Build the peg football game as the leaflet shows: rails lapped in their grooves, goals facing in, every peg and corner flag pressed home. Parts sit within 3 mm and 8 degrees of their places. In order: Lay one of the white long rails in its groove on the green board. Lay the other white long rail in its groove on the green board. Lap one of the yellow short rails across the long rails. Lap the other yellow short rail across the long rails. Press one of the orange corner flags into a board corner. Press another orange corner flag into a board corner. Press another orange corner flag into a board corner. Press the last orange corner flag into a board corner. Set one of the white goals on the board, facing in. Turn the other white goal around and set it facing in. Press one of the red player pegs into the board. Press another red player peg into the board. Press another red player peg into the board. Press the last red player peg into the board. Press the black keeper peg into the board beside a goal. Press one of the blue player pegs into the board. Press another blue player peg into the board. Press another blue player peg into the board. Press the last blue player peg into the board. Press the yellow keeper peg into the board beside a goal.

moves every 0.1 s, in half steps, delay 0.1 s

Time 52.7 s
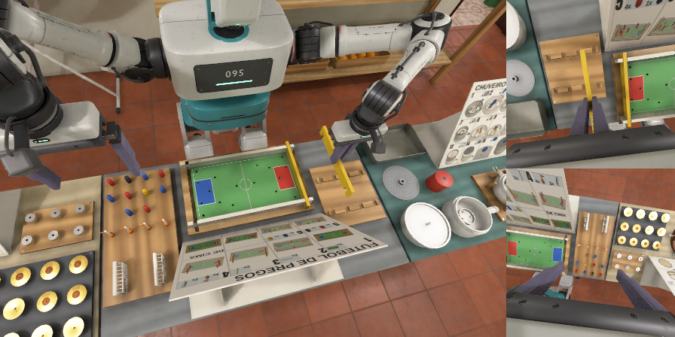C563 R435618299500600500403500476128e389574353 L575669344501600500403501475009e620603405

hold
hold
hold
hold
hold
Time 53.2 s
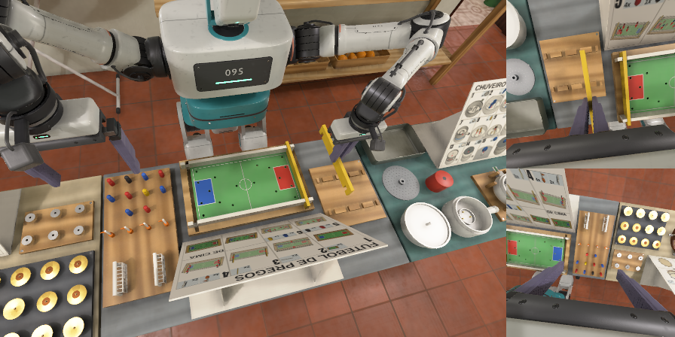C563 R435618300500600500403500476128e389574354 L575668345501600500403501475009e620603405

R498500499500502500500
R494498500499504498500
R487496499497508495500
R483496498496512493500
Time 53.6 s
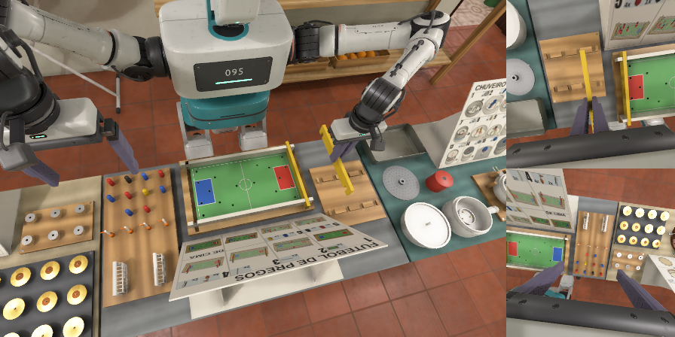C563 R434618299502600499402501479128e387575355 L575668345501600500403501475009e620603405

R479494497496516491500e479504522
R474494496496520486500
R468494498496524485500e468512529
R466496496495526483500
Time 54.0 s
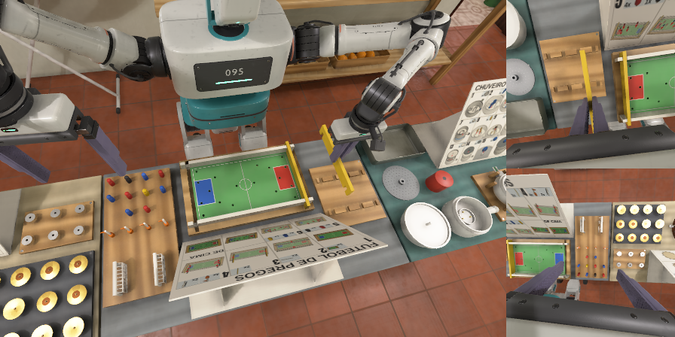C563 R429617299509599496401509491128e383577359 L575668345501600500403501475009e620603405

R466496496495528481500e461522533
R464498497496530476500
R465500499497530474500e455534534
R468502496499530471500e458538536
